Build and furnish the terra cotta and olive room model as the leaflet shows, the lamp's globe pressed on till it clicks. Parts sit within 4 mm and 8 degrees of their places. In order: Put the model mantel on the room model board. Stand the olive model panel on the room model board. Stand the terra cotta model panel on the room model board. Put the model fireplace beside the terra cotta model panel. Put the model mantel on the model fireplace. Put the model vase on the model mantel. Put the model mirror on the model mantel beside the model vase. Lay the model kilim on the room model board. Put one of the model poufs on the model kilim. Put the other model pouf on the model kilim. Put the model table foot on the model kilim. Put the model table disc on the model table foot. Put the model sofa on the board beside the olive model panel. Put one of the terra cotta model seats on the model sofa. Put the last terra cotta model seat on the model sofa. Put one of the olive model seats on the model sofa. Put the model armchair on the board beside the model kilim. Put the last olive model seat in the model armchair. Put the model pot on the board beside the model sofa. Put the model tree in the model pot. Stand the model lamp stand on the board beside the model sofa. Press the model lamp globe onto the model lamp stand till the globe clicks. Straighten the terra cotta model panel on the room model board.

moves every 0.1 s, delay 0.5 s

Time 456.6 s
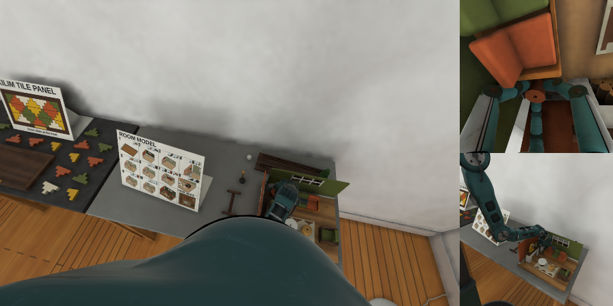C556 R553720340478592532415498447030t500477652i520511652m479512653e513647261

Ri502501500m499500500
Rt500495500i505503500m496502499
hold
R501493498m497502500
R502483496
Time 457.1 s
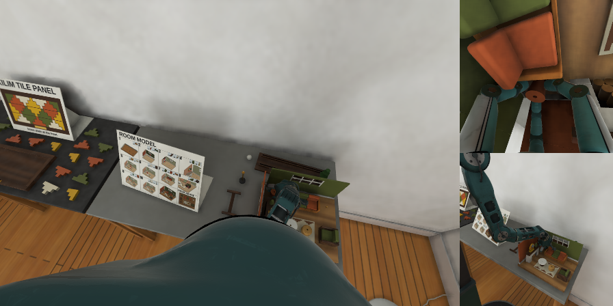C556 R553720340478592533415499447033t500475652i521512652m478513653e513647260

R504474495501501498500
R507469494503501496500
R513465491503502494500
R519462488501504493500
R528462485498507495500
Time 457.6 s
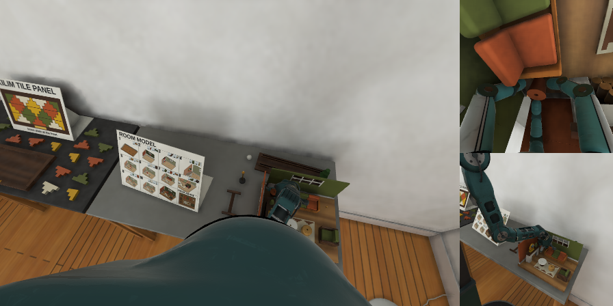C556 R553716339478592533415499447043t500470652i526515652m474515652e512647259

R536463482496510497500
R542466481494513498500
R544469479493515500500
R544470478492516503500
R544470477491516504500
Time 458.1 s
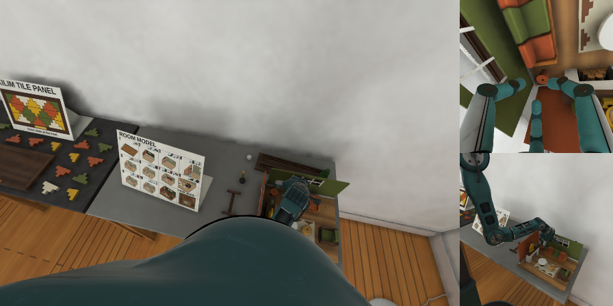C556 R563697333490593536412509453043t500470652i526515652m474515652e510648254

R542473479490516505500
R539477482490517507500
R537480484490516509500
R533483485490514509500
R521489490493509506500
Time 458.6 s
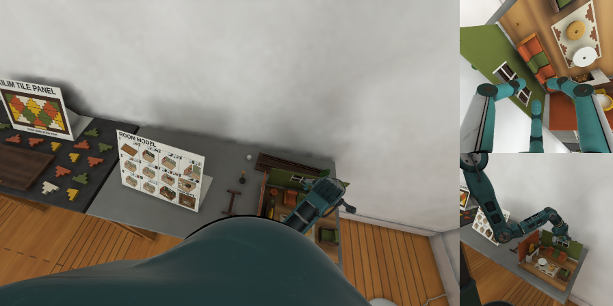C556 R586679321497597526402503478043t500470652i526515652m474515652e522645262

R508495496
hold
hold
R499500500500500500500
hold
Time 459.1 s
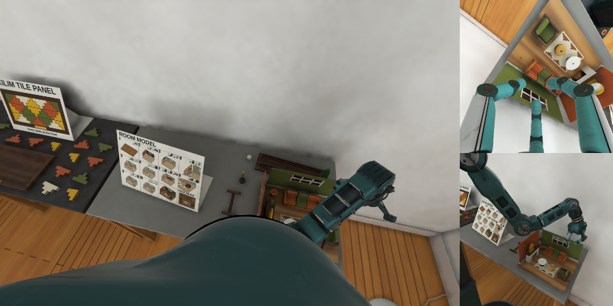C556 R603670312488599512401487505043t500470652i526515652m474515652e541635272

B502500500
B512500500
B526500500
R500501504 B540500500
B550500500
